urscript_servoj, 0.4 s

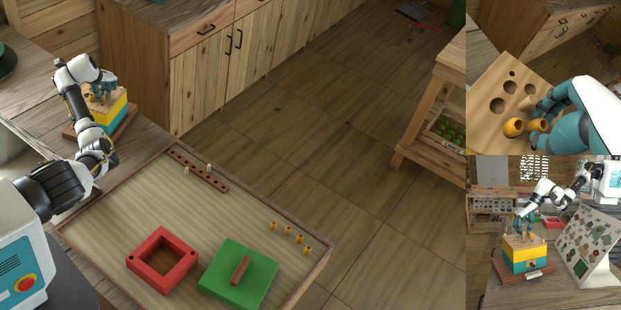R joints 37 37 69 3 -84 46, 517 -603 167, 0 0 -100, 46 -89 0, 14, tips 15 32 125, 24 61 125, 6 60 126, -10 43 56, -22 42 51. Torso joints 459. Base. Camera -677 54 1288, 45 -53 -72, -69 -72 10
servoj([0.6425, 0.6433, 1.2078, 0.0535, -1.4643, 0.8032])
rq_move(218)
set_thumb([0.015, 0.032, 0.125])
set_index([0.024, 0.061, 0.125])
set_middle([0.006, 0.060, 0.126])
set_ring([-0.010, 0.043, 0.056])
set_little([-0.022, 0.042, 0.051])
set_torso([0.459])
set_base([0.000, 0.000, 0.0000])

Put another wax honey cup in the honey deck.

servoj([0.6428, 0.6438, 1.2085, 0.0537, -1.4653, 0.8032])
rq_move(213)
set_thumb([0.015, 0.029, 0.125])
set_index([0.024, 0.063, 0.125])
set_middle([0.006, 0.062, 0.126])
set_base([0.000, 0.000, 0.0005])
